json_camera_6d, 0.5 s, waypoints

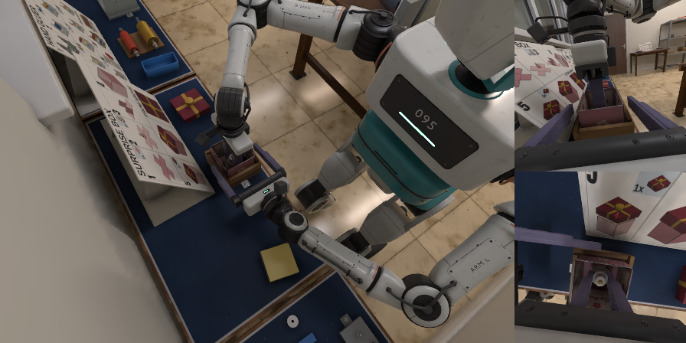R -73 -35 867, -5 44 89, -55 -76 35, 32. L -59 -35 824, -55 -65 52, 83 -48 29, 128. Camera 806, 5 -44 -89
{"right": {"position": [-0.073, -0.035, 0.867], "rotation": [-0.834, 0.472, -0.284, -0.548, -0.762, 0.345], "gripper": 0.032}, "left": {"position": [-0.059, -0.035, 0.824], "rotation": [-0.065, -0.594, -0.802, 0.831, -0.478, 0.287], "gripper": 0.128}}

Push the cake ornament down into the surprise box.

{"right": {"position": [-0.073, -0.032, 0.871], "rotation": [-0.835, 0.472, -0.283, -0.548, -0.761, 0.346], "gripper": 0.000}, "left": {"position": [-0.032, 0.001, 0.806], "rotation": [-0.064, -0.593, -0.802, 0.831, -0.477, 0.286], "gripper": 0.128}}
